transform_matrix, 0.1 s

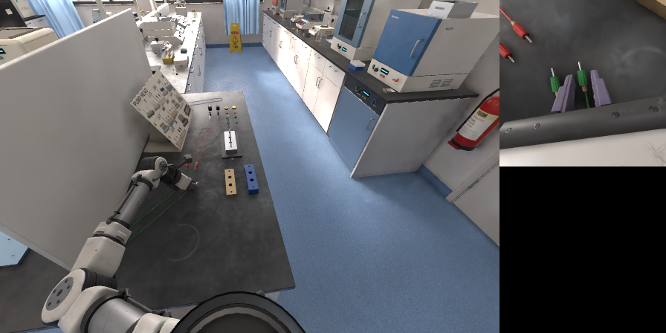R 833 152 15, 36 -34 -87, -69 -72 0, 26. Base. Head -8 44. Camera 251 -11 658, 71 -10 -69, -14 -99 0
matrix: 0.628 -0.690 0.360 0.833 -0.598 -0.724 -0.345 0.152 0.498 0.002 -0.867 0.015; gripper: 0.026
base: 0.000 0.000 0.000
head: -0.138 0.767

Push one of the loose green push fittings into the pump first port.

gripper: 0.000
